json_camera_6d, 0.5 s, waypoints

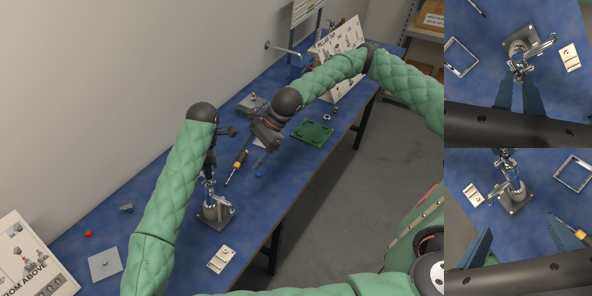R 87 28 1061, -49 78 39, -41 -61 68, 80. L -43 74 1025, 4 73 68, 16 67 -73, 15. Base. Camera 965, -3 -73 -68
{"right": {"position": [0.087, 0.028, 1.061], "rotation": [-0.765, -0.173, -0.620, -0.413, -0.607, 0.679], "gripper": 0.080}, "left": {"position": [-0.043, 0.074, 1.025], "rotation": [0.987, -0.136, 0.089, 0.158, 0.670, -0.725], "gripper": 0.015}, "base": [0.000, 0.000, 0.000]}

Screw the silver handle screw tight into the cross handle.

{"right": {"position": [0.087, 0.028, 1.061], "rotation": [-0.765, -0.172, -0.620, -0.413, -0.608, 0.678], "gripper": 0.080}, "left": {"position": [-0.043, 0.075, 1.025], "rotation": [0.459, -0.619, 0.637, 0.888, 0.291, -0.357], "gripper": 0.015}, "base": [0.000, 0.000, 0.000]}
